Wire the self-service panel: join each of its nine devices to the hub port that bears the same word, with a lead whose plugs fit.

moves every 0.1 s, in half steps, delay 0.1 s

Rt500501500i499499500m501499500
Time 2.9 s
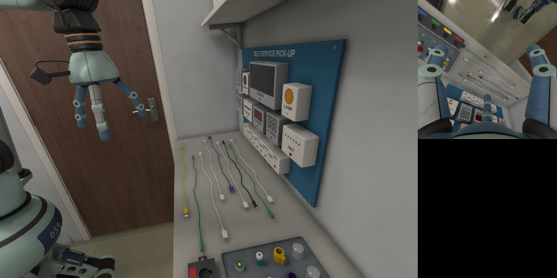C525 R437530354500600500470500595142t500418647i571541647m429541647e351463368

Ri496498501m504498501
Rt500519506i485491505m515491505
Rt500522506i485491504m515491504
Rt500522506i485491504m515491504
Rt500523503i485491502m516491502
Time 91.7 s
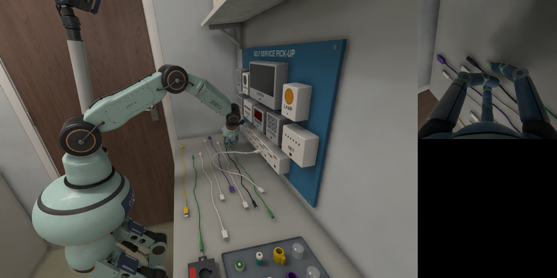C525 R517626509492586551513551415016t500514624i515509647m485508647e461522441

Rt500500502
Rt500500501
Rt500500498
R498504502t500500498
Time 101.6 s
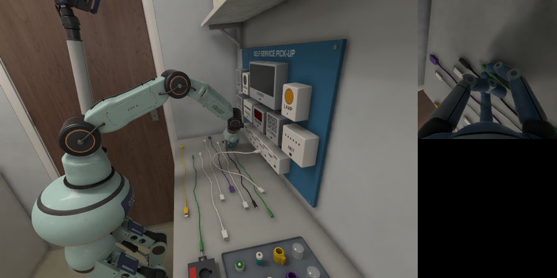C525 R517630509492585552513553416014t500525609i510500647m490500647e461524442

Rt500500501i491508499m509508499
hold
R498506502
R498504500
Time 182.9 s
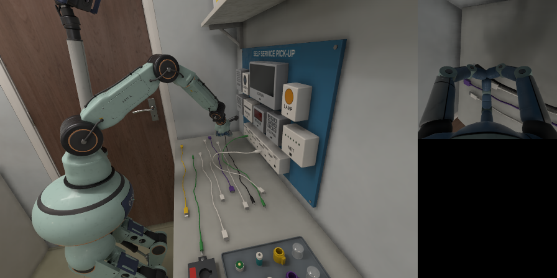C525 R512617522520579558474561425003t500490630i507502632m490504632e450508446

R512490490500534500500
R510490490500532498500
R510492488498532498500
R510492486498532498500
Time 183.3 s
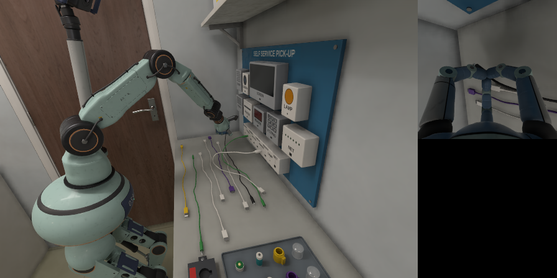C525 R515615520534579551456561434002t500490630i507502632m490504632e447505447

R516492480498528494500
R526492474492522486500
R526492472492522486500
R516492474496528492500
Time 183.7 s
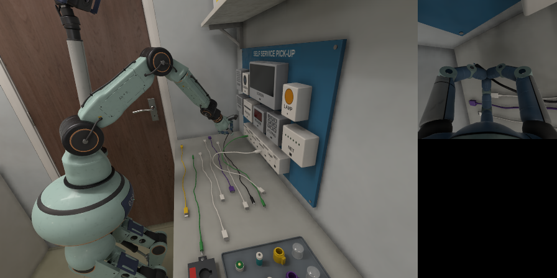C525 R521613515549578540449563441002t500490630i507502632m490504632e446503448

R510490474498532494500
R506488474498534494500
R504490472498534494500m507498496
R502490468500534494500
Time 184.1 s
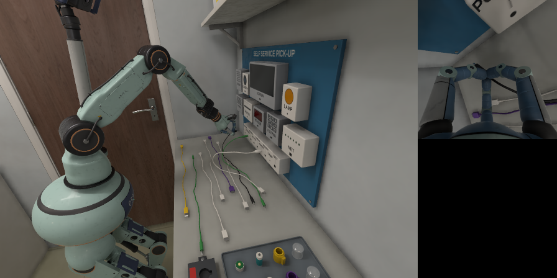C525 R523611508560575526438565455002t500490630i507502632m490504632e443501449

R500490466500534494500
R496488466498534494500
R494488464498536496500
R492488462498534496500
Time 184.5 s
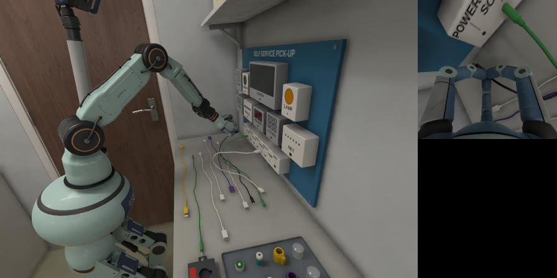C525 R523608500568573509431567472002t500490630i507502632m490504632e441499450

R492492462498534496500
R494498464500532498500
R508500474500522500500
R530500486
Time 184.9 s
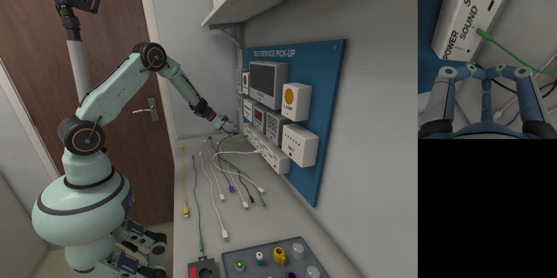C525 R522607492569572494428568488002t500490630i507502632m490504632e440499451

R532500496
R516500500
hold
hold
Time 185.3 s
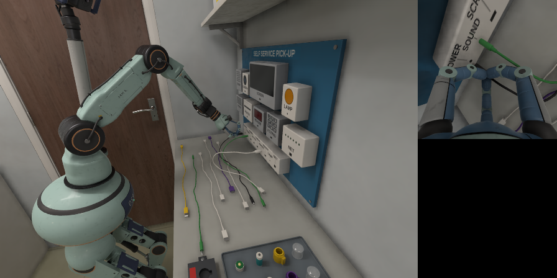C525 R527607491569572493428568488002t500490630i507502632m490504632e442500450

R504498502500504500500
R506496502500506502500
R506496502500508502500
R506496500500508502500
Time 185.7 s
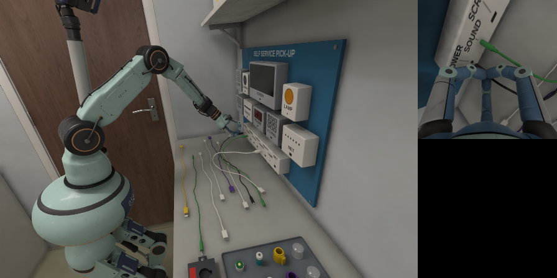C525 R528606492568573490427568491002t500490630i507502632m490504632e442501451

R506496502
R504498502
R504500500
R504500500
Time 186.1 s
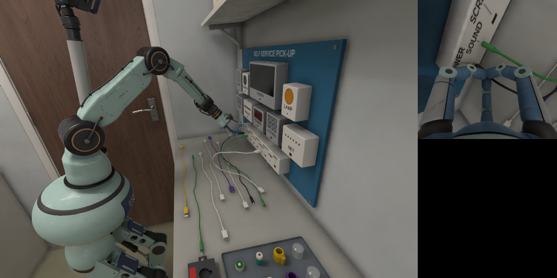C525 R528606492567573489426567492002t500491630i507502632m490504632e442502451

R506500500
R506500502
R506500502
R508500500
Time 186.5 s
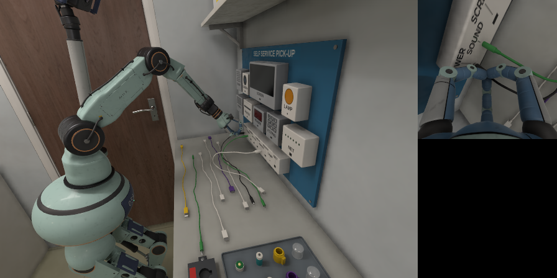C525 R529606492567573489426567492002t500491630i507502632m491504632e442502451

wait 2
R504500500
hold
Rt500503499i490496494m508496495
R506500500t500507496i485493489m514493490
Rt500509494i482491484m517491486
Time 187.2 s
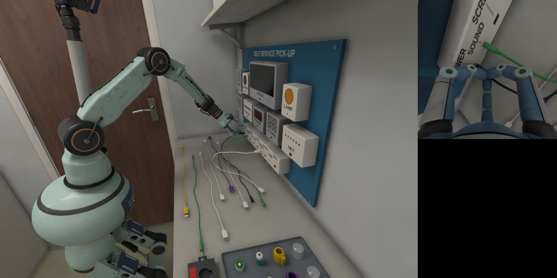C525 R529606492568573489426567492002t500492630i507503633m491505632e443503451

R510500500t500509494i481491484
R512502500t500509493m518490485
R514502498
R516502498
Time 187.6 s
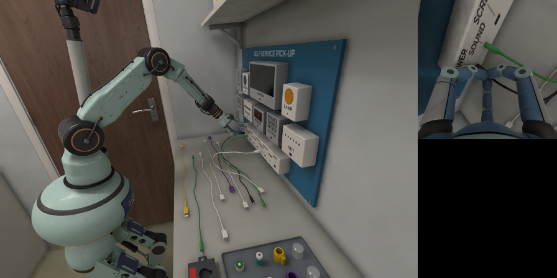C525 R530606492568573489426567492001t500493630i508503633m491505632e443503451

R516504498
R514504498
R514502498
R516502498
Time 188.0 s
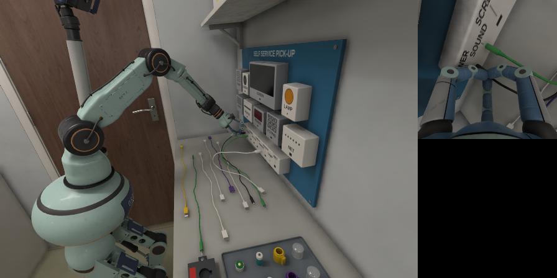C525 R531606492568573489426567492001t500493630i508503633m491505632e443503451

R518502498
R520504498
hold
Rt500508494m518489486
hold
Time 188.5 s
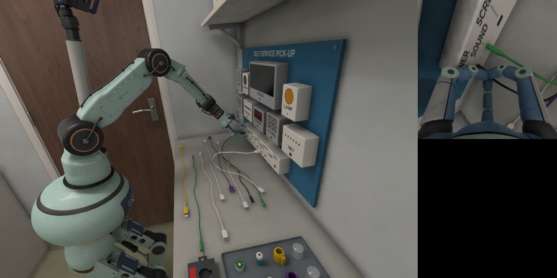C525 R531606492568573489426567492001t500494630i508504633m491506632e443504451

hold
R514502498t500507495i482490486m516490488
R510502498t500506496i483491487m515490489
R508502498t500505496i484491488m514491490
R504502498
R500502498t500505497i485492489m513492491
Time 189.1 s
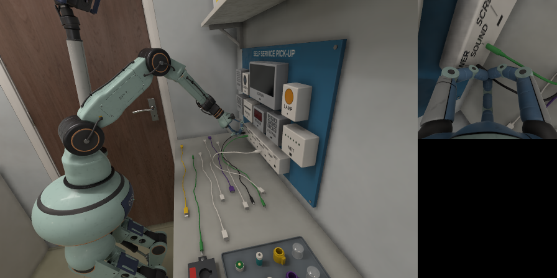C525 R531606492568573489426567492001t500493630i508504633m491506632e443503451

R498502498
Rt500505496
R500500498
hold
Ri486494489
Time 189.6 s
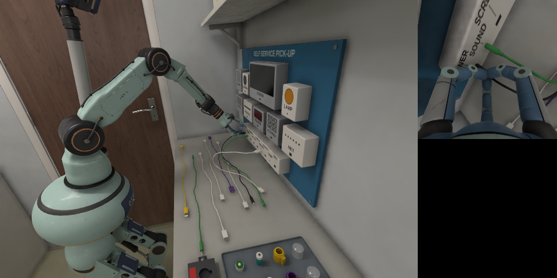C525 R530606492568573489426567492001t500492631i507502634m491504633e443503451

Rm513494491
R498500498t500503497i490496492m509496493
R494500498t500497500i499502497m502500497
R486496498t500493501i505505499m497504499
R478490496i506506500m496505500
R472480496i506505501m496504501
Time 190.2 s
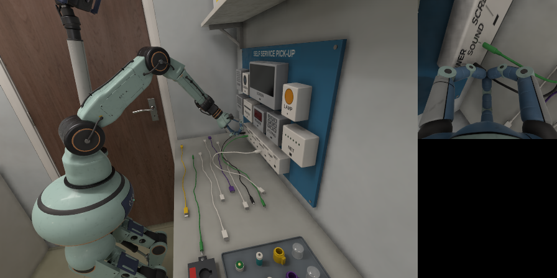C525 R528605492568573489426567492007t500487632i509505632m490506632e442502451

R466472496i503502501
R464466496i501501500m499500500
R466468496
R480480498
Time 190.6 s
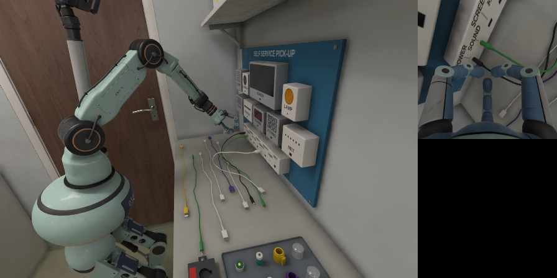C525 R520598490568573489427567492015t500485632i513508633m486508633e436494448

R494494500
hold
hold
Rt500504504i497498501m504498501
hold
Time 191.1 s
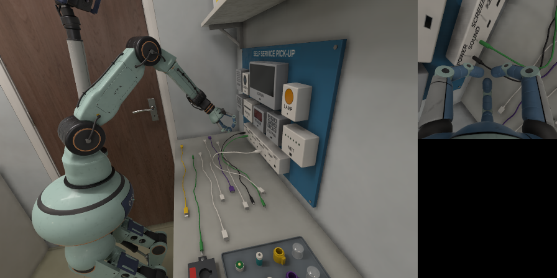C525 R520597490568573489426567492015t500485632i513508633m486508633e436493448

Rt500507500i497498501
Rt500509497i497498501m504498501
Rt500509496i497498501m502499501
Rt500509496i498499501m501499501
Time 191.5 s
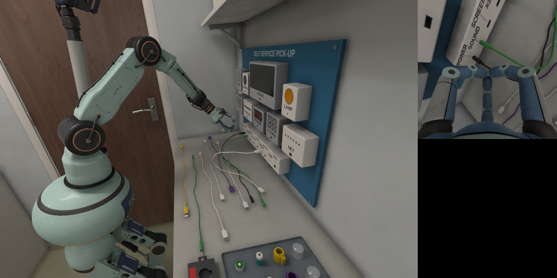C525 R520597490568573489426567492002t500494633i510506635m491505634e436493448

Rt500508496i500500502m500500502
Rt500508496i501500502m499499502
Rt500509496i501499502m499499502
Rt500509495i501499502m499499502
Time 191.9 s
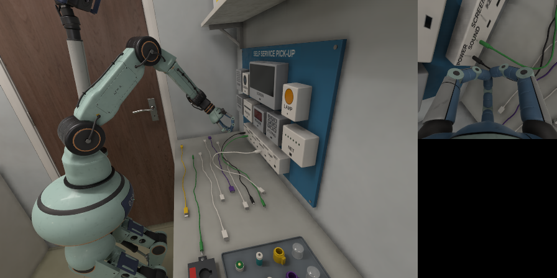C525 R520597490568573489426567492001t500499633i510507637m490507637e436493448

Rt500509494i501499502m499499502
Rt500510493i501499502m499499502
R500498496500502500500t500512492i502501503m498500503
R506494480502506500500i503501503m497501503
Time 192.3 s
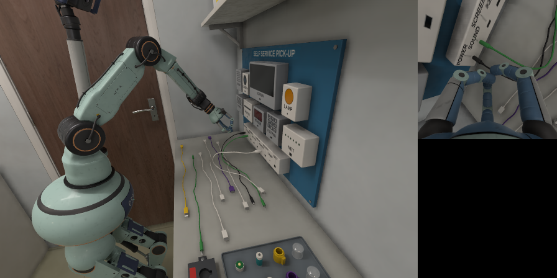C525 R520597490568573488426567493010t500511626i513507641m488507641e436493448

R512490458502512498500i503502504m497502504
R515486432504520496500i503502503m497502503
R517486412504528496500t500501500i503502503m497502503
R517488404504530498500m497501502
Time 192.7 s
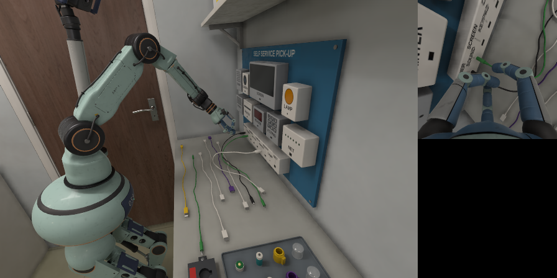C525 R523595476567572481428569505020t500516624i516510645m484510645e437490443

R517490404504530496500i502501502m498501502
R515492402504532496500
R517494402504532494500t500500497
R517498404504532494500t500500498
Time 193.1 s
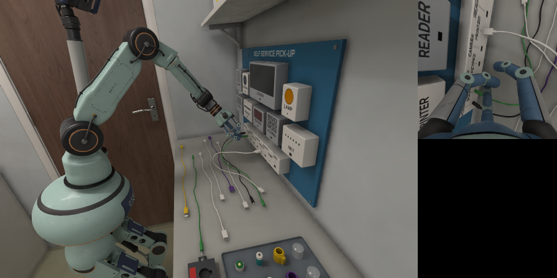C525 R527593454563571469433570524023t500516623i518511647m481511647e439487436

R519500402504534494500t500500498
R519506404502532492500t500500499
R519516406502532492500
R521530410502532494500
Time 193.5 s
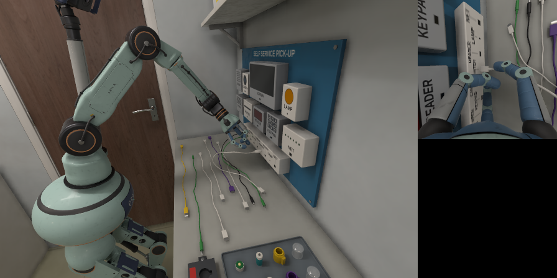C525 R531594432557569455445573542023t500516621i518511647m482511647e443489430

R521542418500530496500
R519554424498526498500t500500501
R519564428498524498500
R517572434498522500500t500500502
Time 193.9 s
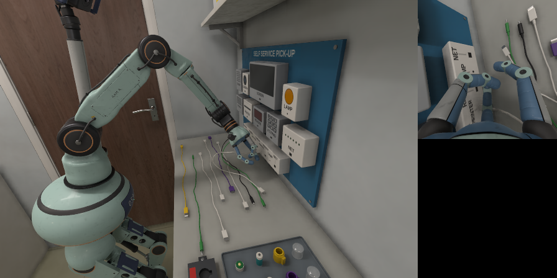C525 R536606415548568444457574552023t500516621i518511647m482511647e453498427

R515576440498520500500
R512564456498514500500t500500502
R506548472498508500500t500500502
R502526486t500499502
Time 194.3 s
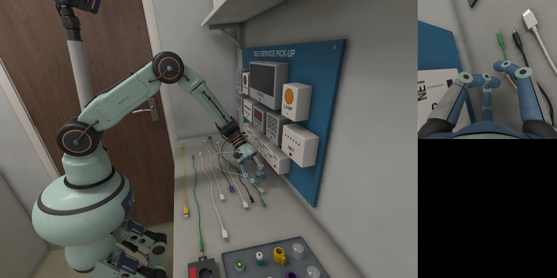C525 R539620404541567438462574556023t500516624i518511647m482511647e461510425

Rt500499502
Rt500500501
Rt500501498
hold
Rt500500498
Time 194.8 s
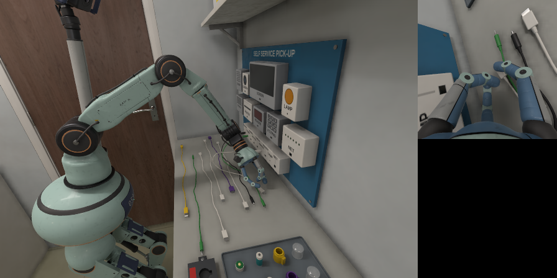C525 R539621404541567438463574555023t500516624i518511647m482511647e462511425

R500502502500502500500t500500499
R498508504500508500500
R498514504500512500500
R498518506502514500500t500500501
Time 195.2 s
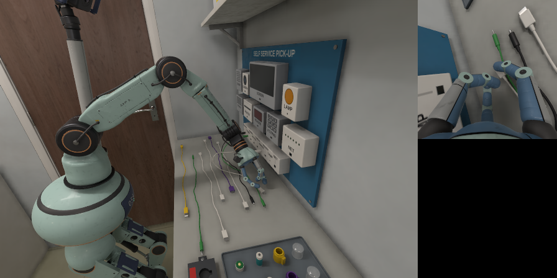C525 R538622404538567436466574557023t500516623i518511647m482511647e463513426

R498518506502512500500
R498516506500512500500t500499502
R496512504t500499502
R498504502500504500500t500500501
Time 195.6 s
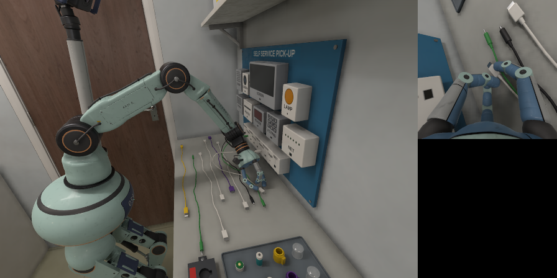C525 R538626405533567434470574560023t500516625i518511647m482511647e464517428

R500500500t500501498
hold
Rt500500498
R500502500
R500506500
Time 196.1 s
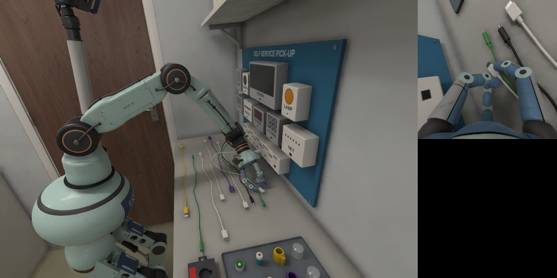C525 R538626405532567433471574561023t500516623i518511647m482511647e464518428

R500510500t500500501
R502510500
R502508500t500500502
R500506500498502500500t500499502
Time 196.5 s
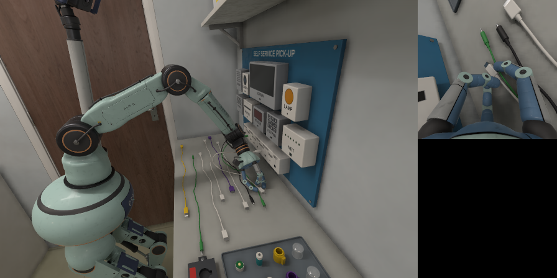C525 R538628405532567433471574561023t500516624i518511647m482511647e465519428

R500504500t500500501
R500504500t500500498
hold
Rt500500498i500501500
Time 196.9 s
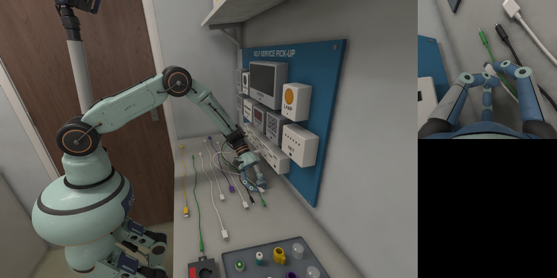C525 R538628405531567432471575560022t500516624i518509647m482510647e465520428

Rm501502500
Ri493497501m502501500
Rm507498501
Rt500500501i493497501
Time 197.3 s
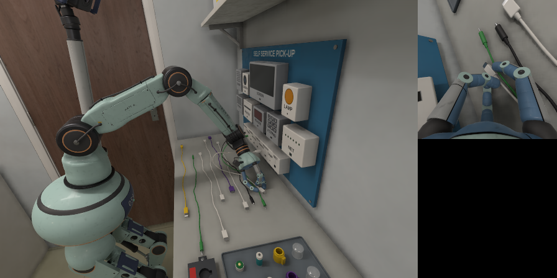C525 R538628405531567432471575560018t500516623i514507648m483509647e465520428

Ri494498499
Rt500500502i490496497
Ri487496495
Ri485497494
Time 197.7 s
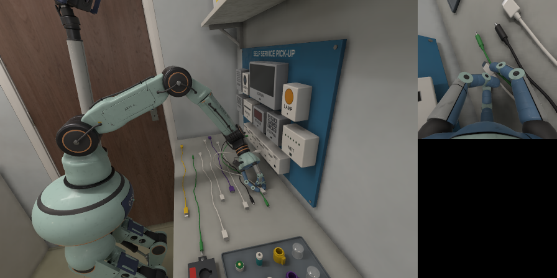C525 R538628405531567432471574560015t500516625i512505648m484507649e465520428

Rt500500497i484498492
Rt500500498i484500493
Rt500500497i485502493
hold
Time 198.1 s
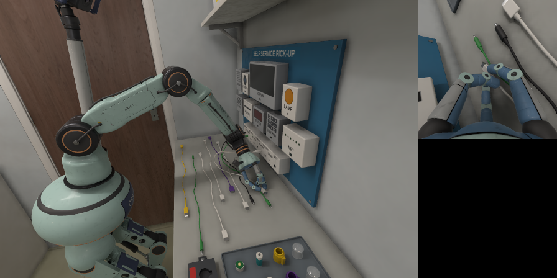C525 R538628405531567432472575560014t500516622i508504646m481507649e465520428

hold
hold
hold
hold
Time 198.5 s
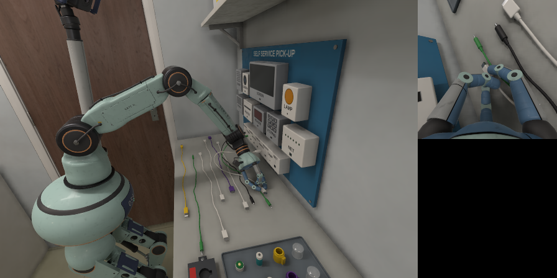C525 R538628405531567432472575560014t500516621i507505646m480507650e465520428

R502500500
R502496500
R502494500
R504492502
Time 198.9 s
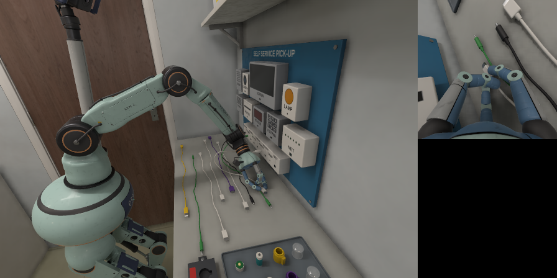C525 R538628405531567432471575560016t500516621i506506646m479508650e465520428

R508490504
R510488504
R508490504
R506492502
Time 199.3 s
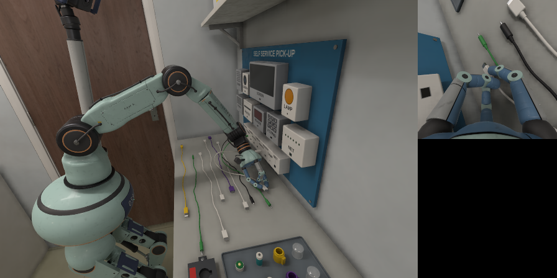C525 R540626406531567432471574560016t500516621i506506646m478509650e465519428

hold
R502498500
hold
hold
Rt500500505i506504500m508499497
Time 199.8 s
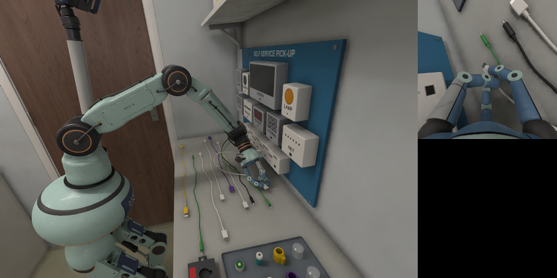C525 R540625406531567432471575560016t500516621i506506646m478509650e465519428

Rt500499505m514497497
Rt500499505i506504500
Rt500499504i506504499m510497497
Rt500499502i503504499m508498497
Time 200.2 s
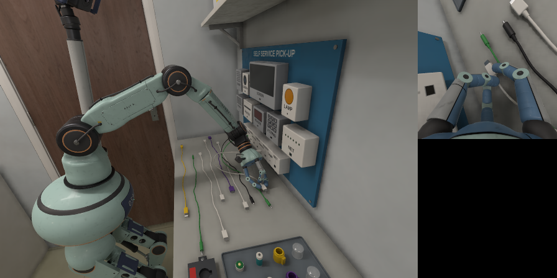C525 R540625406531567432471575560017t500515628i517511647m488507649e465519428

Rt500501498i498502498m508499497
Ri492499497m508499497
Rt500501497i495496500
Rt500500498i498495501
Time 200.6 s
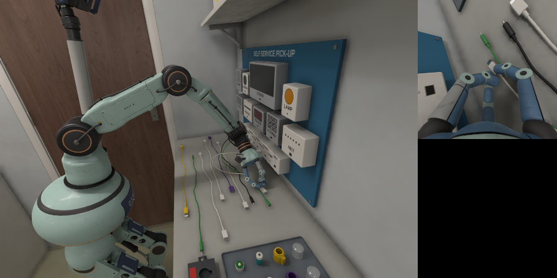C525 R540625406531567432471575560010t500516626i513512645m496506645e465519428

hold
Rt500500498
Rt500500498
Rt500500497i502500500m492501500
hold
Rm491502501
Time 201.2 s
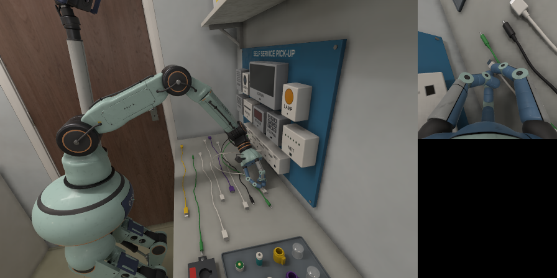C525 R540625406531567432471575560011t500516622i514509646m494505645e465519428

Rm493503502
hold
hold
hold
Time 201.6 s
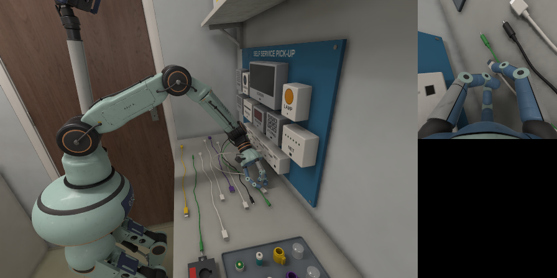C525 R540625406531567432471575560017t500516622i515509646m485508647e465519428

Rt500500501
hold
Rt500500502
Rt500500502
Rt500500502
Rt500500502
hold
R500502496502502500500t500500498
R500504492502504498500
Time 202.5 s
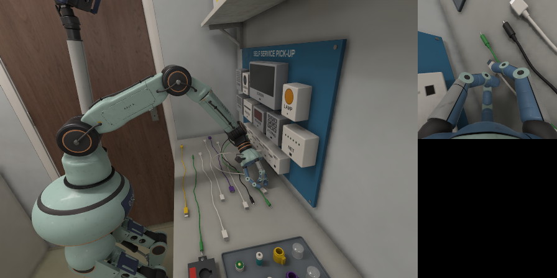C525 R540625406531567432472574560017t500516625i515509646m485508647e465519428

R502506492500506498500
R502506492500506500500
R500506494
R500508498t500500501
